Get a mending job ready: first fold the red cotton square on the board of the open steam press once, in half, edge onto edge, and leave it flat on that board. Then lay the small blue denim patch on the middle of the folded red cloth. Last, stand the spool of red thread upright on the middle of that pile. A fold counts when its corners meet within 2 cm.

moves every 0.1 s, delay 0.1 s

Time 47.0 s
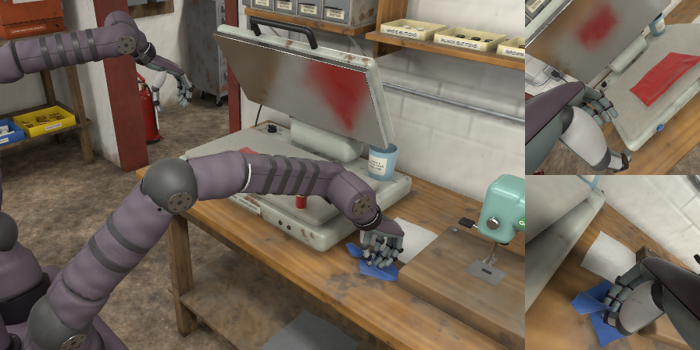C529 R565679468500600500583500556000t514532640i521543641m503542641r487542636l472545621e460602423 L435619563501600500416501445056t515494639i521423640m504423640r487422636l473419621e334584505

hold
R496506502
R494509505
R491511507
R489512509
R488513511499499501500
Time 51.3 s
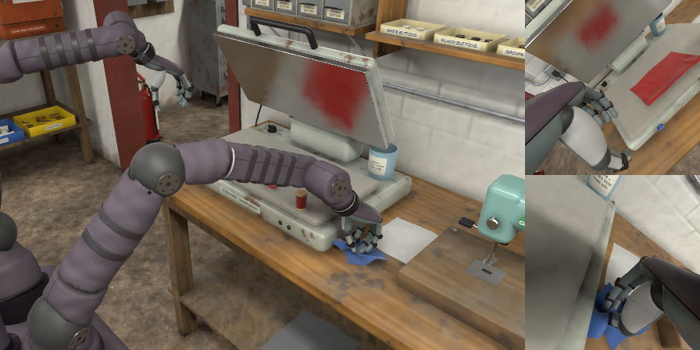C529 R556679481502600500585499552000t505533639i520536638m503547641r489540635l472545621e453599431 L435619563501600500416501445056t515494639i521423640m504423640r487422636l473419621e334584505

L500499499
hold
hold
R500494498500499502500
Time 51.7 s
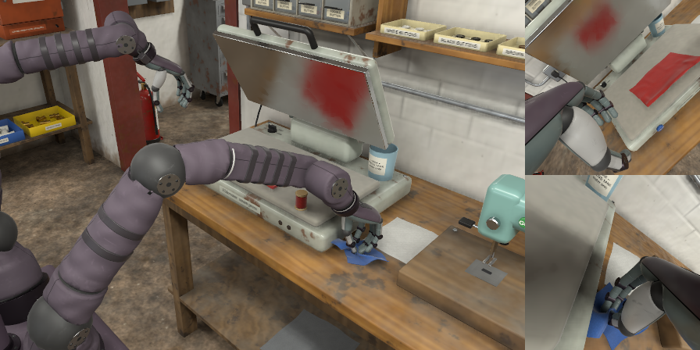C529 R556679481502600500585499552000t506533639i520536638m503547641r489540634l472545621e454599430 L435618563501600500416501445056t515494639i521423640m504423640r487422636l473419621e334584505

R500487497500498503500
R501472496
R502458497501497501500
R503449497501497501500
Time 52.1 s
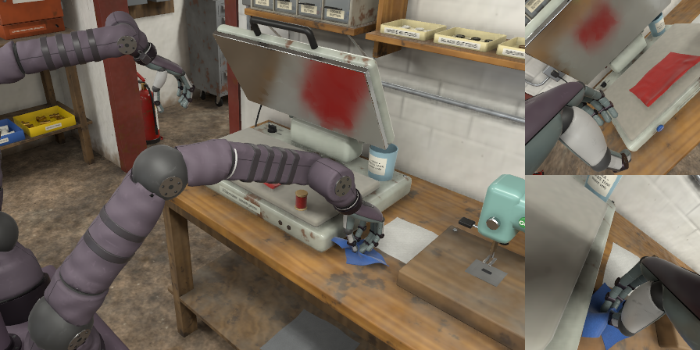C529 R557675480499600500585501553000t506534639i520536638m503547643r489539634l472545621e454598428 L435619563501600500416500445056t515494639i521423640m504423640r487422636l473419621e334584505

R504448497501497501500
R503448499501496501500
R500446502501495501500
R495442509500493501500
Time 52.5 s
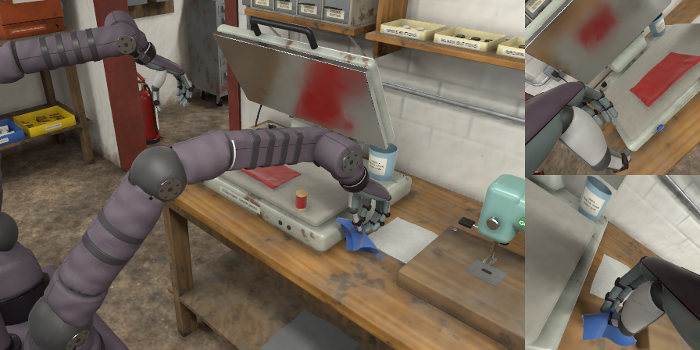C529 R558658480498600501582501557000t506534639i520536638m503547643r489539634l472545621e455598426 L435618563501600500416501445056t515494639i521423640m504423640r487422636l473419621e334584505

R490438515500491500500
R483438523500488500500
R477441530500486500500
R469452538501485500500
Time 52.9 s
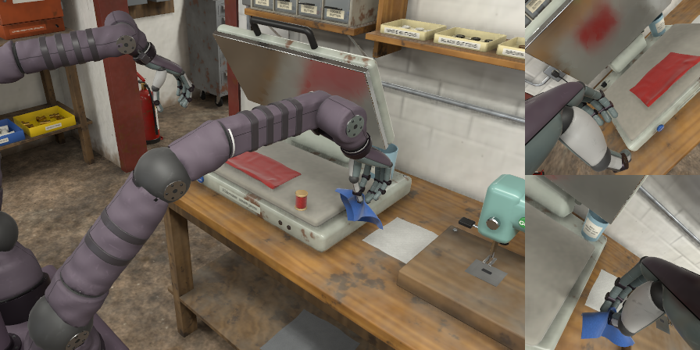C529 R554636486498600500575501567000t506534639i520536638m503547643r489539634l472545621e456600429 L435618563501600500416501445056t515494639i521423640m504423640r487422636l473419621e334584505

R462465546501485500500
R457479551501486500500
R454489554500486500500
R453495555500486500500
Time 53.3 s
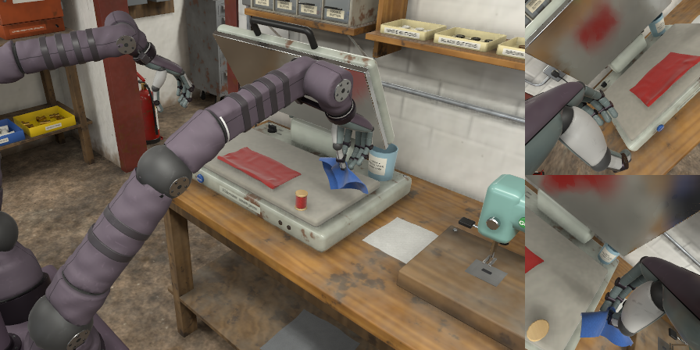C529 R543627500498600501564501577000t506534639i520536638m503547643r489539634l472545621e453600435 L435618563501600500416501445056t515494639i521423640m504423640r487422636l473419621e334584505

R452497555500486500500
R452497555501486500500
R452498555501487501500m502485492
R453500555501487501500
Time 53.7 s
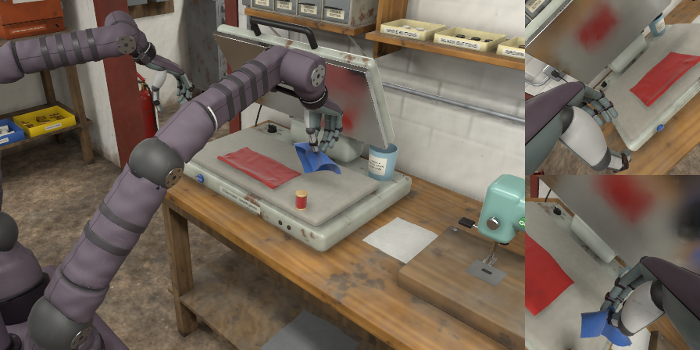C529 R528626518498600501551501586000t506534639i520536638m503547643r489539634l472545621e449600441 L435618563501600500416501445056t515494639i521423640m504423640r487422636l473419621e334584505

R454503553500488500500
R457507548500491500500
R460513543500493500500
R464519538
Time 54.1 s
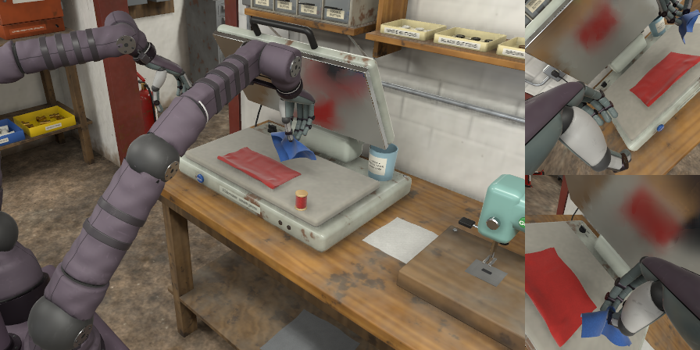C529 R513628535498600500540501591000t506534639i520536638m503547643r489539634l472545621e445601448 L435619563501600500416501445056t515494639i521423640m504423640r487422636l473419621e334584505

R466524534
R471523528
R477519521501500500500
R486512513
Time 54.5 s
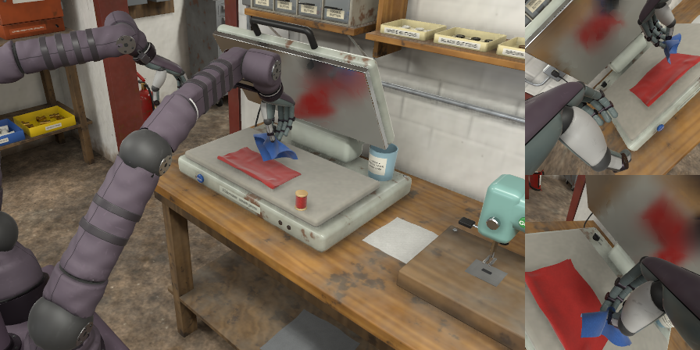C529 R502635546497600500538501593000t506534639i520536638m503547643r489539634l472545621e442600450 L435619563501600500416501445056t515494639i521423640m504423640r487422636l473419621e334584505

hold
hold
hold
R499499499
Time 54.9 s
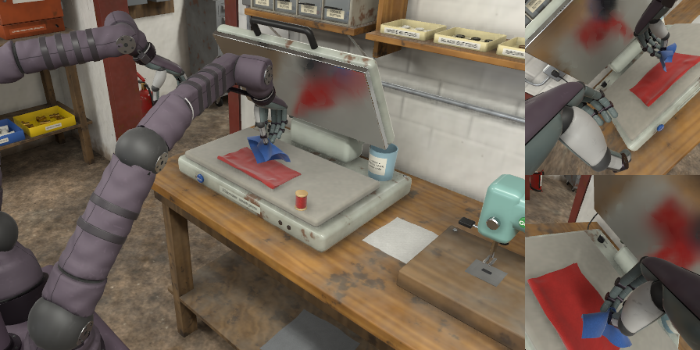C529 R500637549497600501538500592000t506534639i520536638m503547643r489539634l472545621e441600450 L435619563501600500416501445056t515494639i521423640m504423640r487422636l473419621e334584505

hold
hold
R500500506500500499500
R502502516
R503504528500500498500
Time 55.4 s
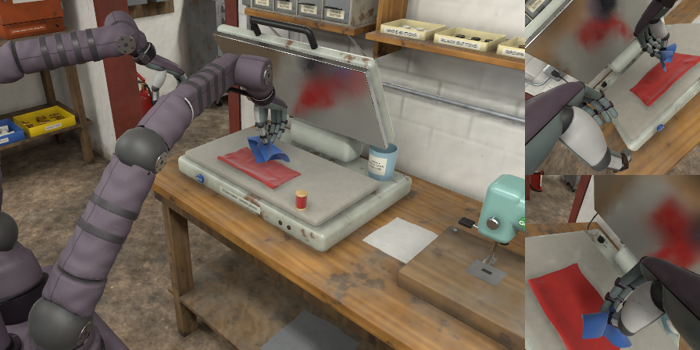C529 R500637550498600501538500592000t506534639i520536638m503547643r489539634l472545621e441601452 L435618563501600500416501445056t515494639i521423640m504423640r487422636l473419621e334584505

R504506535
R503508532499500498500
R501509525
R498510512
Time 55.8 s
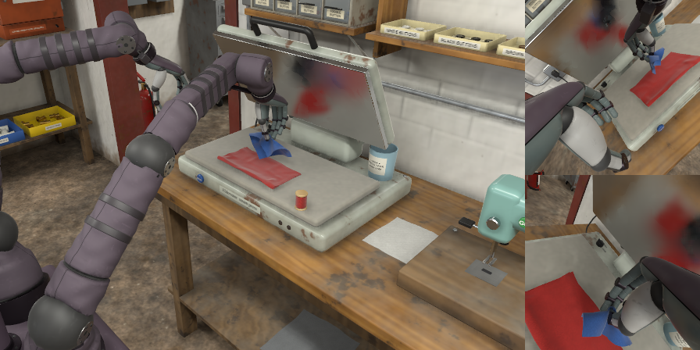C529 R501640560500600500538500592000t506534639i520536638m503547643r489539634l472545621e442612465 L435619563501600500416501445056t515494639i521423640m504423640r487422636l473419621e334584505

R494510498
R492510486
R490508479
R489507476
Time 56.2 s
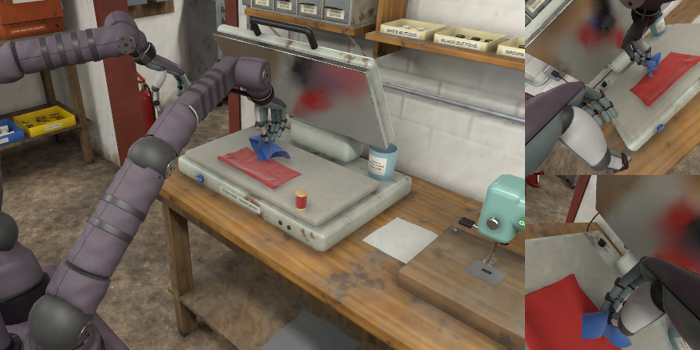C529 R499643559500600500538500592000t506534639i520536638m503547643r489539634l472545621e441606460 L435618563501600500416501445056t515494639i521423640m504423640r487422636l473419621e334584505

R488506476
R489506476
R490505477
R490504479
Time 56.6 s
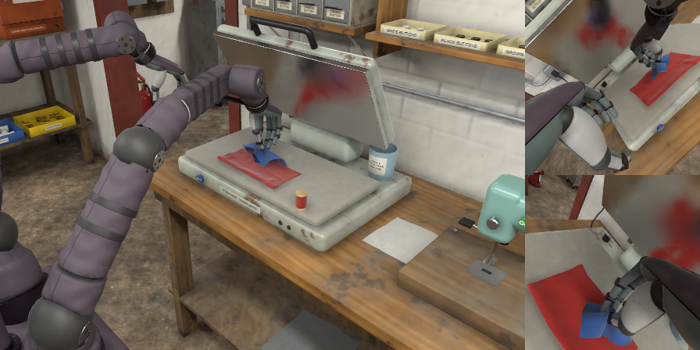C529 R496646552500600500538500592000t506534639i520536638m503547643r489539634l472545621e438598450 L435619563501600500416501445056t515494639i521423640m504423640r487422636l473419621e334584505

R490504481
R492503485
hold
hold
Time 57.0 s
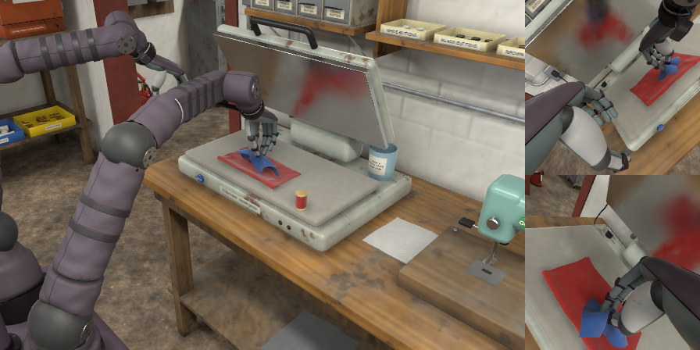C529 R494647547500600500538500592000t506534639i520536638m503547643r489539634l472545621e436594444 L435619563501600500416501445056t515494639i521423640m504423640r487422636l473419621e334584505

hold
R500499498
hold
hold
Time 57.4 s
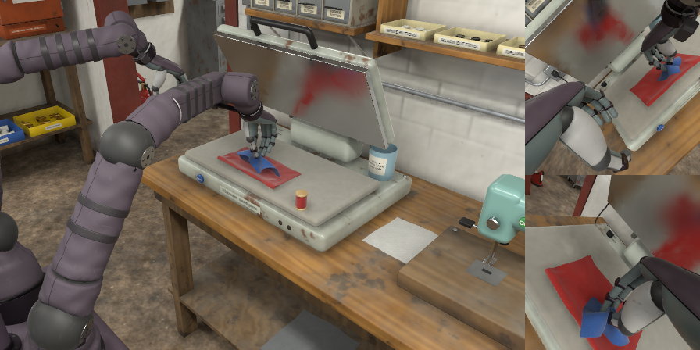C529 R493647546500600500538500592000t506534639i520536638m503547643r489539634l472545621e436594444 L435619563501600500416501445056t515494639i521423640m504423640r487422636l473419621e334584505

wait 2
R498504502
R497510504
R496515506
R497516506e497502507
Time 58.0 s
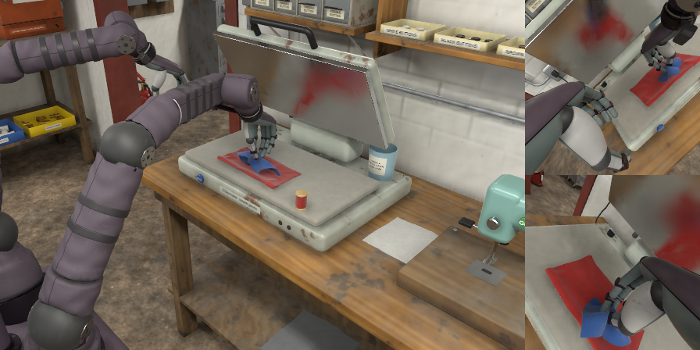C529 R493650548500600500538500592000t506534639i520536638m503547643r489539634l472545621e436594445 L435619563501600500416501445056t515494639i521423640m504423640r487422636l473419621e334584505

R497515505e497502507
R497514504
R497512503
R497511502
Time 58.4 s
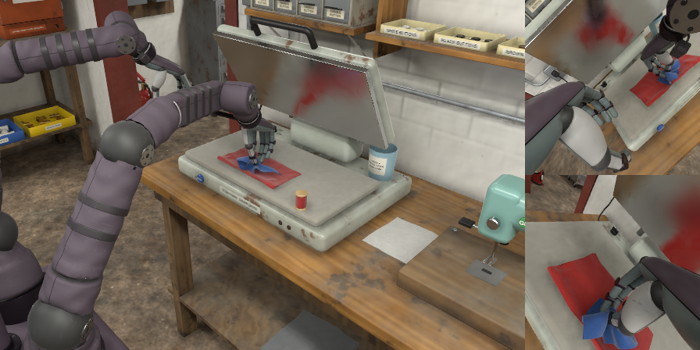C529 R492655549500600500538500592000t506534639i520536638m503547643r489539634l472545621e435595447 L435619563501600500416501445056t515494639i521423640m504423640r487422636l473419621e334584505

R498507501
hold
hold
hold
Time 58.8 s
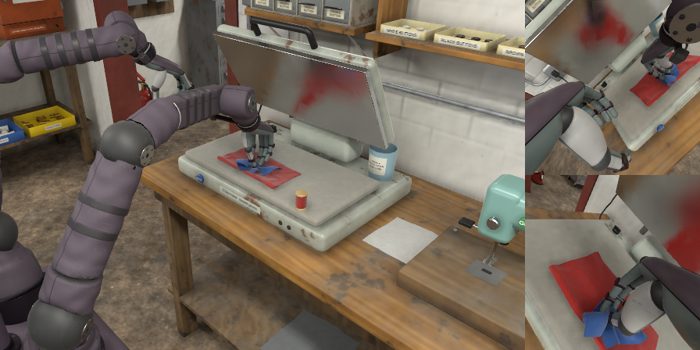C529 R492657550500600500538500592000t506534639i520536638m503547643r489539634l472545621e435595447 L435619563501600500416501445056t515494639i521423640m504423640r487422636l473419621e334584505

hold
R500500499
R500501499
R501501499
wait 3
Ri498490494m502486493r500501500
Rt510518494i500502499m501497496r498510502l499508501
Rt509491501i501519503m501512499r498527503l499524502
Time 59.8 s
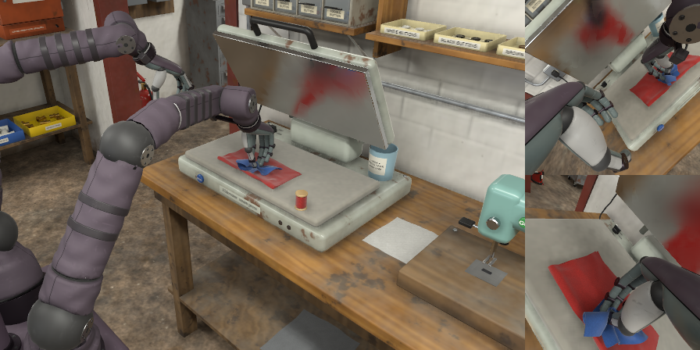C529 R492657550500600500538500592000t507535639i521537638m503548643r488541635l472546621e435595447 L435619563501600500416501445056t515494639i521423640m504423640r487422636l473419621e334584505

Rt508472502i503540504m501525499r499531502l500534500
Rt508465501i501539502m501530498r499530500l500527499
Rt504468499i499526499m501524498r501517499l501514498
Rt503480497i498515498m500515498r501509499l501506499
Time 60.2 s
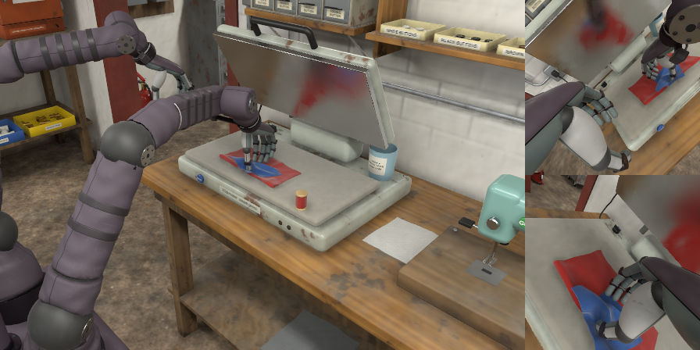C529 R492657550500600500538500592059t516504640i522578641m504578640r487577636l472580621e435595447 L435619563501600500416501445056t515494639i521423640m504423640r487422636l473419621e334584505

Rt502489498i499505499m500503500
Rt499505501i500495500m500497500r500495500l500496500
Rt499522502i500486499m500492500
Rt500535499i500481497m500490498
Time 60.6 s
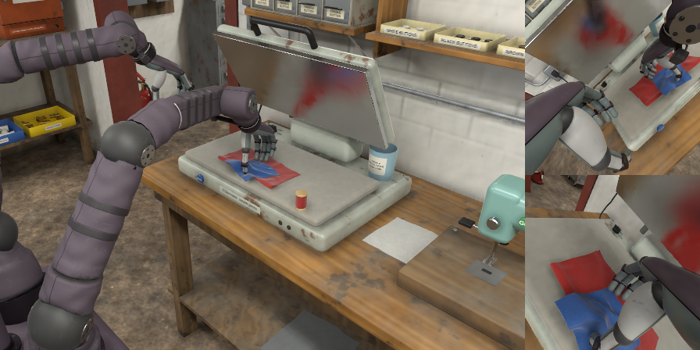C529 R492657550500600500538500592060t516502639i521576640m504579640r488576636l472578621e435595447 L435619563501600500416501445056t515494639i521423640m504423640r487422636l473419621e334584505

Rt501532497i500484497m500491499
Rt500518497m500492499r500496500l500496500
Rt498478501i500515503m500507502r500506500l500506500
hold
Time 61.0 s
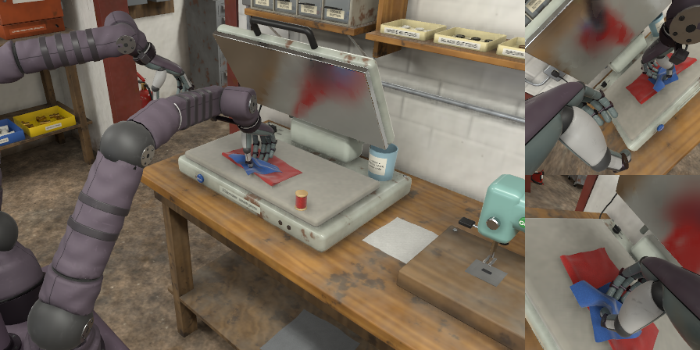C529 R492657550500600500538500592025t516528638i521564638m504571639r487573636l472576621e435595447 L435619563501600500416501445056t515494639i521423640m504423640r487422636l473419621e334584505

hold
hold
hold
hold
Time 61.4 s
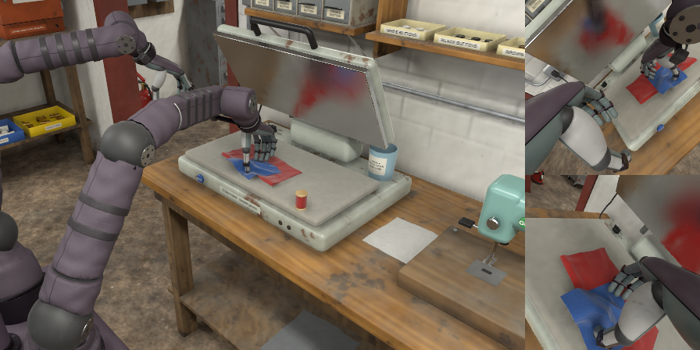C529 R492657550500600500538500592060t515505639i521579640m504579640r487580636l472583621e435595447 L435619563501600500416501445056t515494639i521423640m504423640r487422636l473419621e334584505

hold
hold
R499498499
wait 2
R500498501501498500500
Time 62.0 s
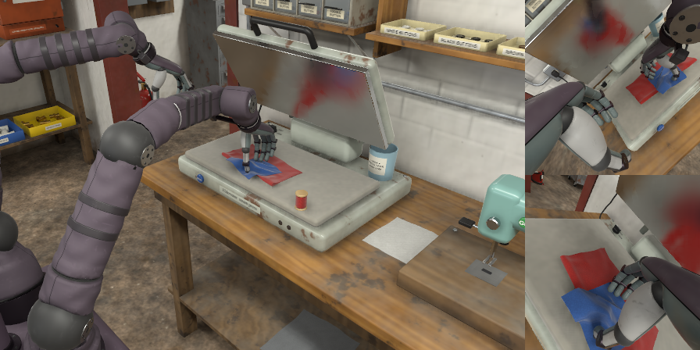C529 R492657550500600500538500592060t515504639i521579640m504579640r487580636l472583621e435595447 L435619563501600500416501445056t515494639i521423640m504423640r487422636l473419621e334584505

R500497502501497500500
R501497504501496500500
R501496504500496500500
R500497503500497500500
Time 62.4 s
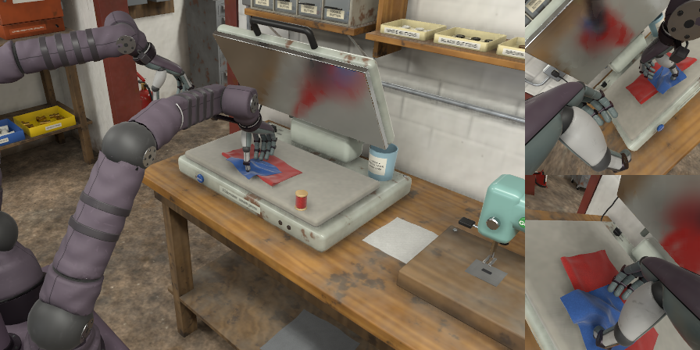C529 R492656551500600500535500594060t515504639i521579640m504579640r487580636l472583621e437596448 L435619563501600500416501445056t515494639i521423640m504423640r487422636l473419621e334584505

hold
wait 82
Rt500498500i500503500m500503500r500503500l500502500
Rt500496500i500504500m500504500r500504500l500504500
hold
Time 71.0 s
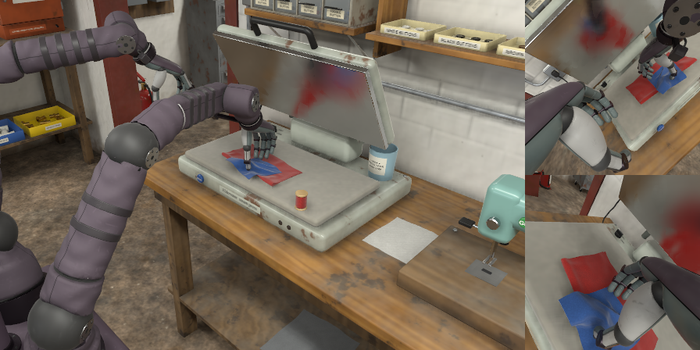C529 R492656551500600500533500594062t515503639i521580640m504581640r487581636l472584621e437596448 L435619563501600500416501445056t515494639i521423640m504423640r487422636l473419621e334584505

hold
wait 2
Rt500503500i500495500m500495500r500495500l500496500
hold
Rt500503500i500495500m500495500r500495500l500496500
